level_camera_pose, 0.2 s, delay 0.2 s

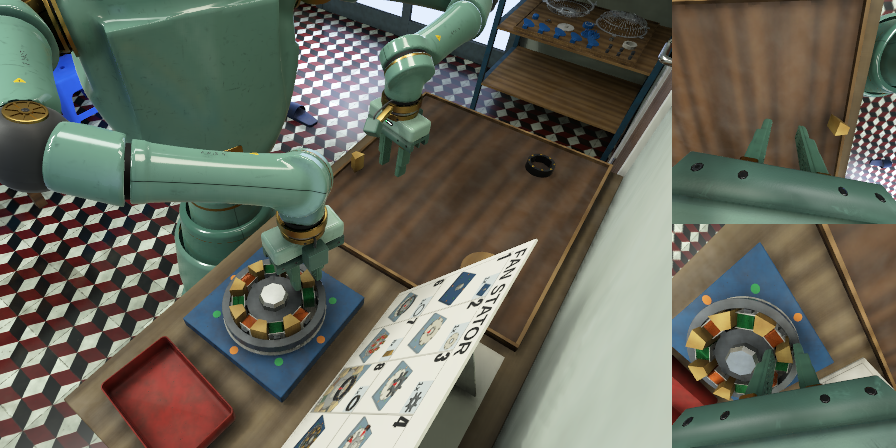R -41 601 412, 0 100 0, 85 0 53, 27. L 117 582 665, 0 100 -1, -62 0 78, 34. Base. Camera 1491, 1 75 66, 100 -1 0
R490650353500600500585500553027 L529645416500600499438500578034 B500500500

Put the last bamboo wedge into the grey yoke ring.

hold
